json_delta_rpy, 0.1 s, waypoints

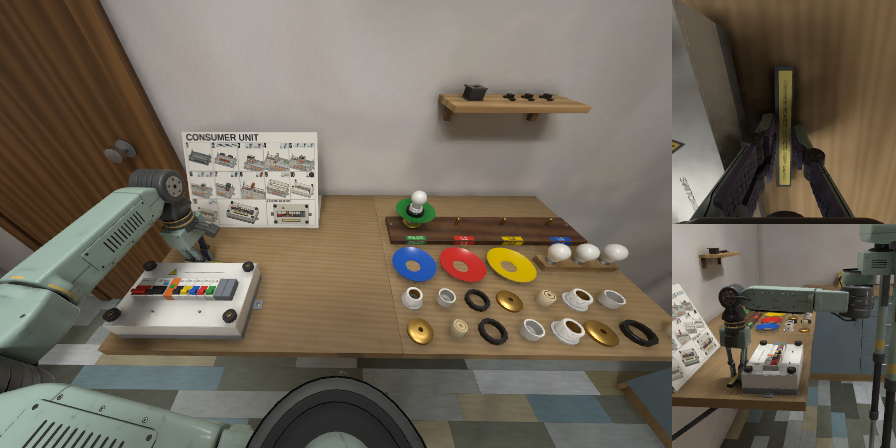R 636 367 20, 0 0 -100, 99 -12 0, 17. Base. Head 0 42. Camera 240 0 517, 74 0 -67, 0 -100 0

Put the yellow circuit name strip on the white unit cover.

{"arm": {"position": {"x": 0.1, "y": 0.0, "z": 30.0}, "rotation": {"roll": 0.2, "pitch": 0.3, "yaw": 0.1}, "grip": 0.00}, "base": {"forward": 0.0, "left": 0.4, "turn_left": 0.0}, "head": {"pan": -0.8, "tilt": -0.1}}
